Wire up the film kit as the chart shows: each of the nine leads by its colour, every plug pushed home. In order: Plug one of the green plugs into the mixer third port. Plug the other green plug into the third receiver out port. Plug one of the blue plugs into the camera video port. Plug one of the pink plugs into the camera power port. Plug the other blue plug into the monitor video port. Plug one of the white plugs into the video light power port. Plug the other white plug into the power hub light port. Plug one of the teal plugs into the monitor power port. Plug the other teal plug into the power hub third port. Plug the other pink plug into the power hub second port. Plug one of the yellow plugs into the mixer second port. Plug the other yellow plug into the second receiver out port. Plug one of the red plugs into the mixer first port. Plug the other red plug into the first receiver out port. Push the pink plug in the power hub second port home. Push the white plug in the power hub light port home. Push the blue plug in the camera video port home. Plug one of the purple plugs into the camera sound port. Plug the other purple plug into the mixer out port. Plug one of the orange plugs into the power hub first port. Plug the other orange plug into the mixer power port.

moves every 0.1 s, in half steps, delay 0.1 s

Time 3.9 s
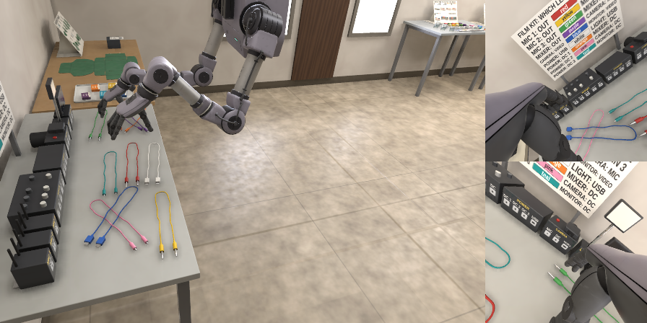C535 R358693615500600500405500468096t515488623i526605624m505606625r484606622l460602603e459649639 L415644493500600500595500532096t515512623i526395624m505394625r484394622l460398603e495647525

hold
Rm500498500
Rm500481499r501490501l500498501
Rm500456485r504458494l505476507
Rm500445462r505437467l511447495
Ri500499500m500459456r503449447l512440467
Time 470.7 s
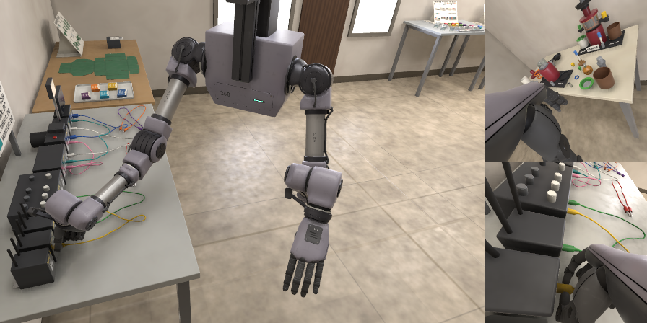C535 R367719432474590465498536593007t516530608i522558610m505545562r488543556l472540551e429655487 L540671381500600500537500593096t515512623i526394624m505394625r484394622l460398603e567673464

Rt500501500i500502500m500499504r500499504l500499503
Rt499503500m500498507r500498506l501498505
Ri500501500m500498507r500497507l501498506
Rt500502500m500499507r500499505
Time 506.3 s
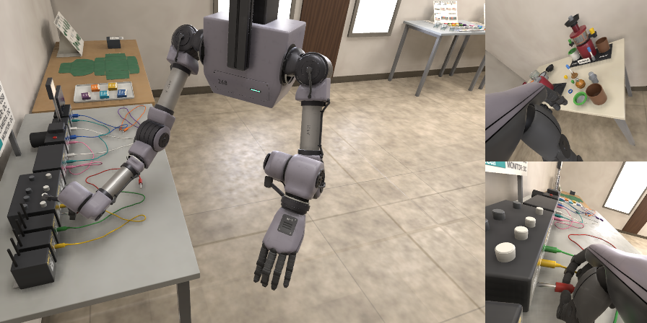C535 R362719470467595501499498600002t516534608i522556609m505545562r488543555l472541551e430653502 L523661379500600500546500589096t515512623i526394624m505394625r484394622l460398603e558663457

hold
R497500499
R497500499
hold
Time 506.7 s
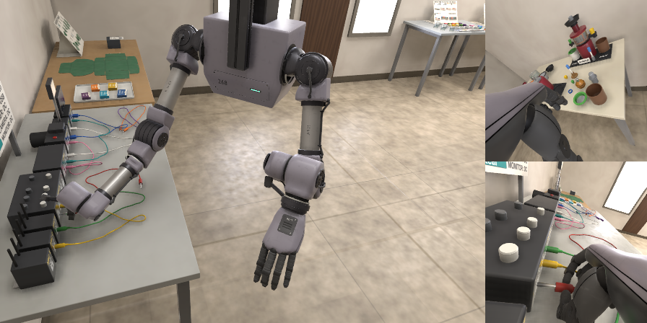C535 R361719470467595501499498600002t516534608i522556609m505545562r488543555l472541551e429653501 L523661379500600500546500589096t515512623i526394624m505394625r484394622l460398603e558663457

R495498499
R493498500
R494498497
R496500498
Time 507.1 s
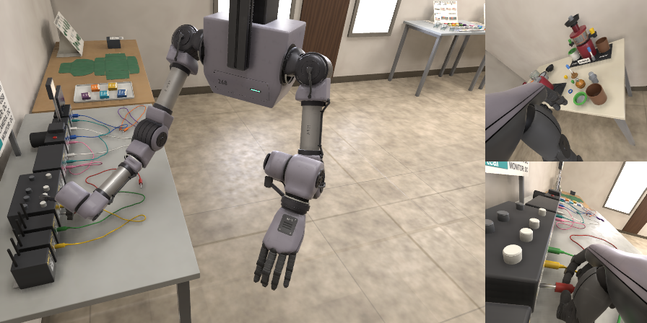C535 R360719470467595501499498600002t516534608i522556609m505545562r488543555l472541551e428652500 L523661379500600500546500589096t515512623i526394624m505394625r484394622l460398603e558663457

R496500498
R496500498
R495500499
R495500499
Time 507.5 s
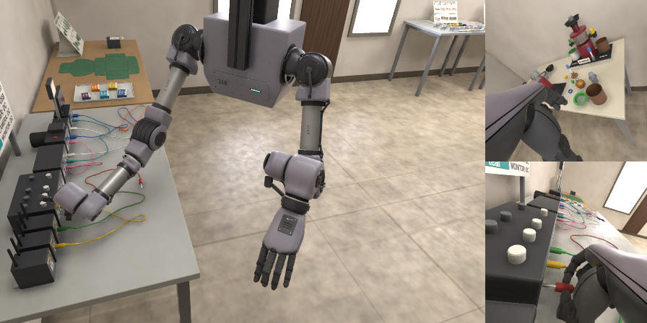C535 R359719469467595501499498600002t516534608i522556609m505545562r488543555l472541551e427651499 L523661379500600500546500589096t515512623i526394624m505394625r484394622l460398603e558663457

R495500499
R494498497t503509496r500500501
Rt503511495i499491495
R500500500t504513493i499488493
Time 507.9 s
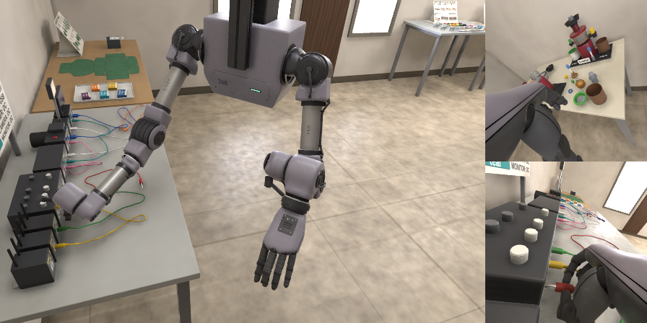C535 R359719469467595501499498600002t515534608i522556609m505545562r488543556l472541551e427650498 L523661379500600500546500589096t515512623i526394624m505394625r484394622l460398603e558663457

R498500501t504515493
hold
Rt504516492i499486492
hold
